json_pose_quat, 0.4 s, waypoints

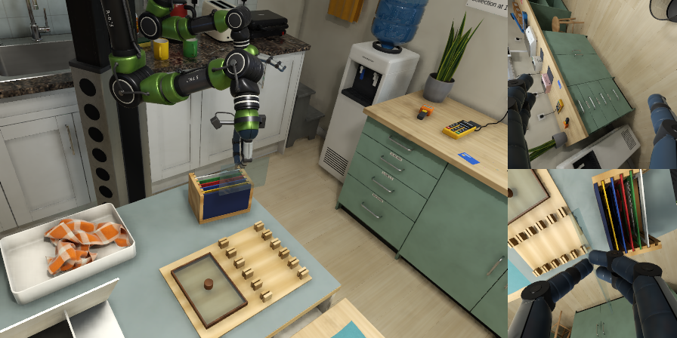R 489 -306 228, 2 -2 -100, -53 85 -3, 0, tips 0 -7 144, 12 4 143, -12 11 147. L 404 211 238, 79 -2 -61, -61 2 -79, 126, tips 0 75 145, 12 -74 147, -12 -74 147. Base. Camera 686 -1028 779, -18 78 -60, 94 31 12
{"right": {"position": [0.489, -0.306, 0.228], "rotation": [0.007, -0.275, 0.961, -0.013], "gripper": 0.000, "thumb": [0.000, -0.007, 0.144], "index": [0.012, 0.004, 0.143], "middle": [-0.012, 0.011, 0.147]}, "left": {"position": [0.404, 0.211, 0.238], "rotation": [0.308, -0.626, 0.643, -0.317], "gripper": 0.126, "thumb": [0.000, 0.075, 0.145], "index": [0.012, -0.074, 0.147], "middle": [-0.012, -0.074, 0.147]}, "base": [0.000, 0.000, 0.000]}

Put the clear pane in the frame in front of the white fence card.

{"right": {"position": [0.380, -0.243, 0.229], "rotation": [0.031, -0.252, 0.967, 0.016], "thumb": [0.000, 0.003, 0.139], "index": [0.012, -0.006, 0.138], "middle": [-0.012, 0.005, 0.144]}}
